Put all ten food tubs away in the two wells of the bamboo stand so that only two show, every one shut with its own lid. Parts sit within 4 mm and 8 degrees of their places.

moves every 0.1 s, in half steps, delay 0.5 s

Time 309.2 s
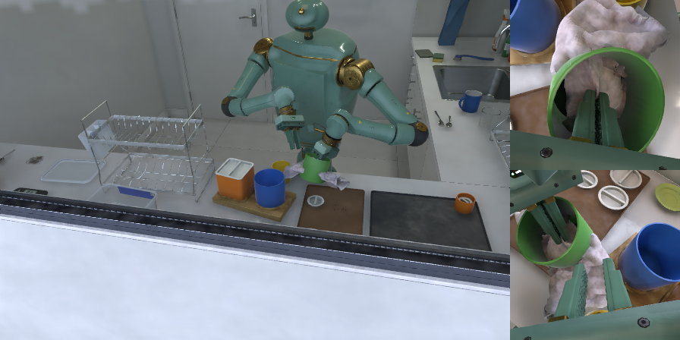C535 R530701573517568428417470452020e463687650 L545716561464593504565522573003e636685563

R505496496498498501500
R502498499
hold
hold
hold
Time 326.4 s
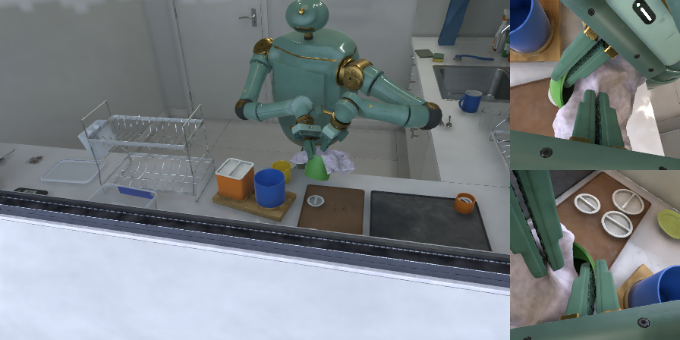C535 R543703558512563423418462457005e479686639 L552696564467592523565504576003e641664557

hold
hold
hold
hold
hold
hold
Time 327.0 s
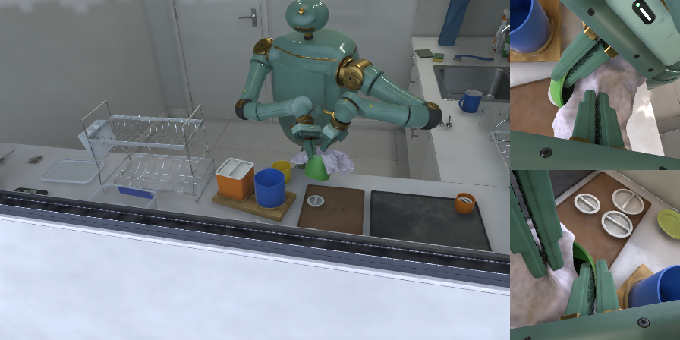C535 R543703558512563423418462457005e479686639 L552696564467592523565504576003e641664557

hold
L506494498499502498500
L501502497497502499500
L501508497496500499500
L501512497494500500500
L499514498493502498500
L497514499493502498500
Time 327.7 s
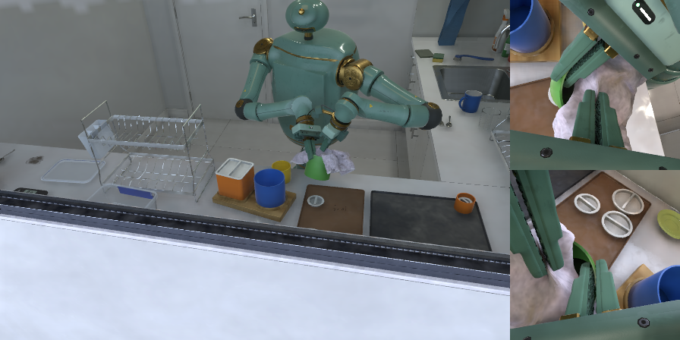C535 R543703558512563423418462457005e479686639 L552696564467592523565504576003e641665557

L495516498494500500500
L495518498
R498504501504498494500 L497512499499502503500e496520506
R502508499509496488500 L498506501501504504500e496518508
R501508497512496487500 L496502501503506503500
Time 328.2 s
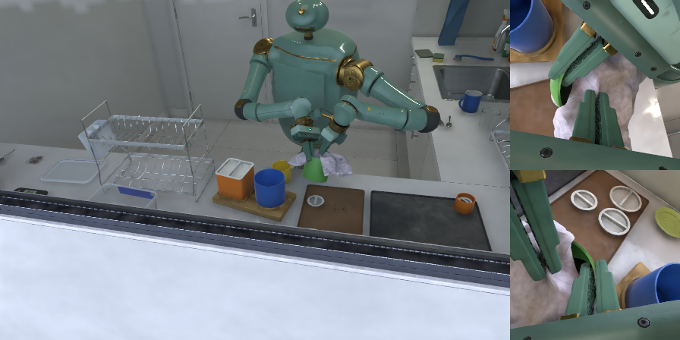C535 R541705557510563423419460457005e479687639 L551701563467592519565508575003e640668558

R501508497512498487500 L496500501505506502500
R503508497512498485500 L497500503506506504500
R504508499512498485500 L497502503506506504500
R504508499512496485500 L497502503505504502500
R502508499510496486500 L497500503506506504500
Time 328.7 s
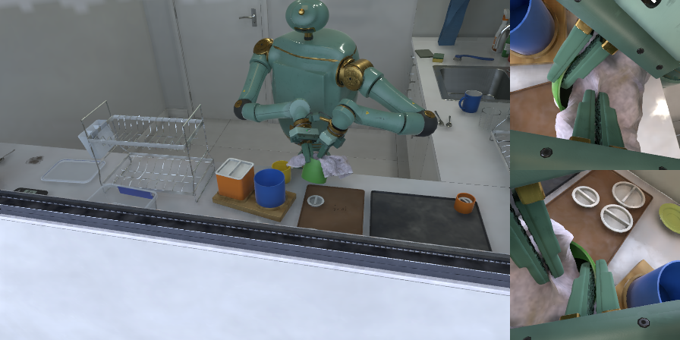C535 R540707557513565425418465455005e478687640 L549704563465592518566511574003e639672559

R503508497510498486500 L497500503506506504500
R503508497512498485500 L497502503505506502500
R504506501510498488500 L496500506503506503500
R503506503510498488500 L495498508504506505500
R503504503510498488500 L495500508506504504500
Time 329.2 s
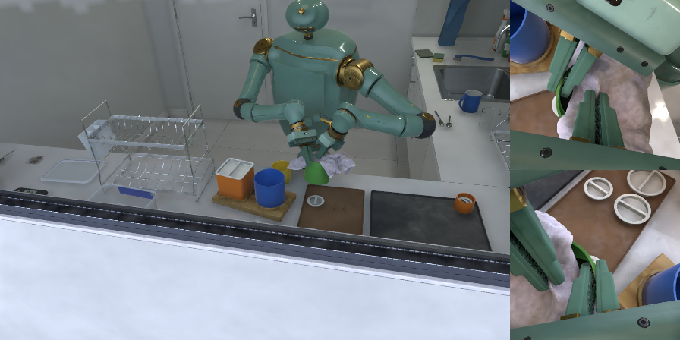C535 R541709556524571434416481450005e477686640 L548704563463590524570509571003e639674559

R503506501509498488500 L496502508505504502500
R503506501509498488500 L496500508505506502500
R503504501509498488500 L495498508503506503500
R503502501509498488500 L495500510503506503500
R503504501509498488500 L495500510505506502500
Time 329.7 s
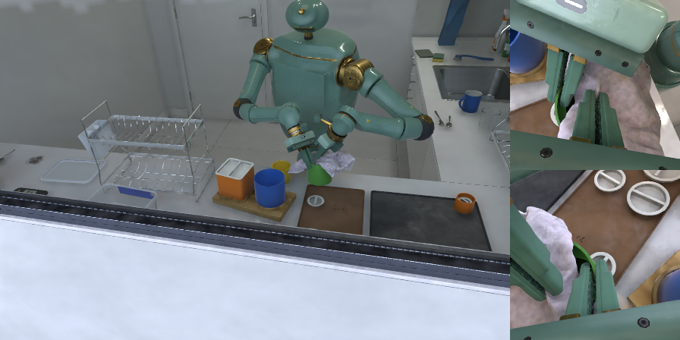C535 R542712556534574442415497447005e477686640 L547704565461587530573509568003e638677560

R503502501505498492500
L499500503
L501500504501500502500
hold
hold
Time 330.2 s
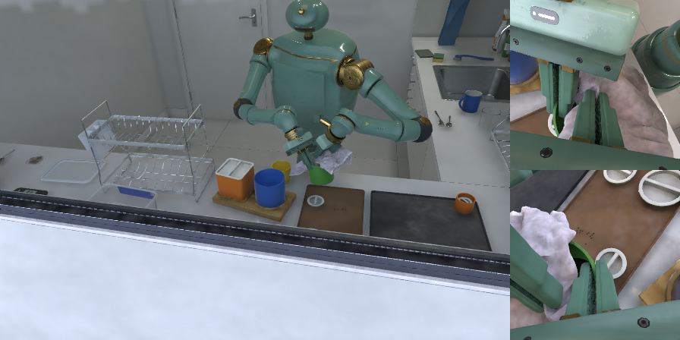C535 R543713556543575449417511445005e478687640 L546705567460585536576508565003e637679560

hold
hold
hold
hold
hold
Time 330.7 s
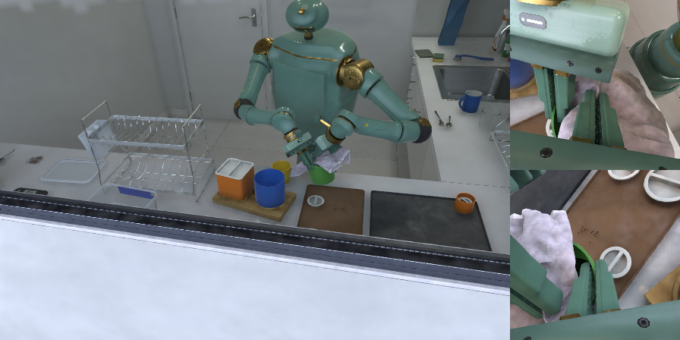C535 R543713556546574452418516445005e478687640 L545705567460583537576508564003e637680561

hold
hold
hold
hold
hold
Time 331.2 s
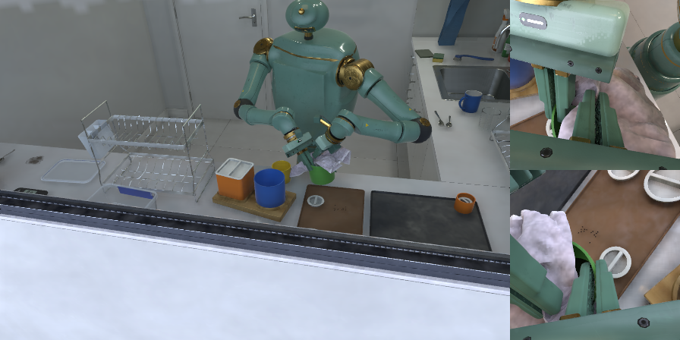C535 R543713556546574452418516445005e478687640 L545705567460583537576508564003e637680561

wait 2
L499498504
L499498509
L500498511
L500496511
L500496511
R498500501 L500498511
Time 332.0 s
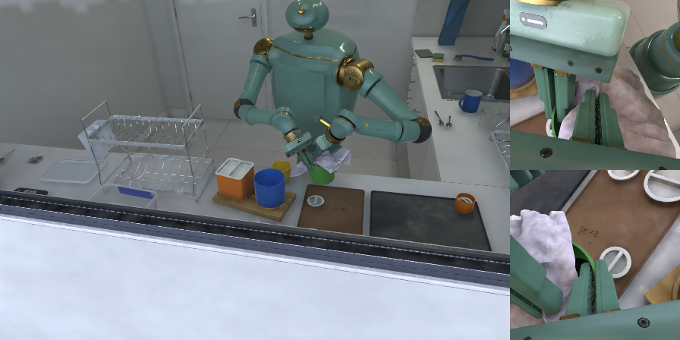C535 R543713556546574452418516445005e478687640 L545705567460583537576508564003e637679561

hold
L500498506
hold
hold
hold
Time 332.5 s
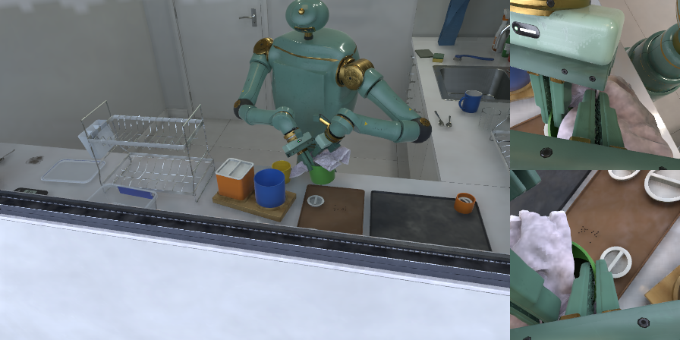C535 R543713557547574452418516445005e478687640 L545705569460584537576508564003e637680561

L502496506
Le499504503
L505496507
L506494511
L507494512
